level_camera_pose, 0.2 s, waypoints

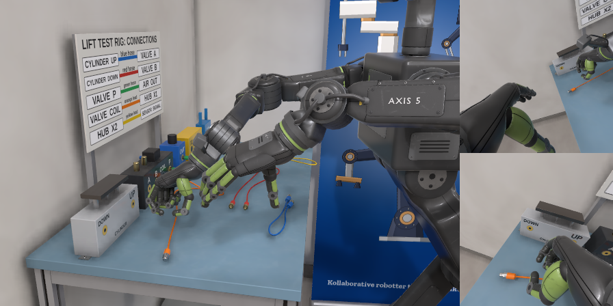R -142 419 882, -9 91 -41, -97 2 24, 9, tips 17 30 106, 18 64 108, 6 44 74, -10 40 66, -21 39 60. L 19 283 675, -13 97 21, 99 14 -1, 96, tips 15 12 123, 21 -106 124, 4 -106 125, -13 -107 122, -28 -104 102. Base. Camera 487, 0 29 96, 100 0 0
R465605470491591459403502524009t500500500i500500500m500500500r500500500l500500500 L505571419487597521599514499096t500500500i500500500m500500500r500500500l500500500 B500500500

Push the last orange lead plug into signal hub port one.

R465613463499591458400501504009t500499501m500499500r500500499 B500501500
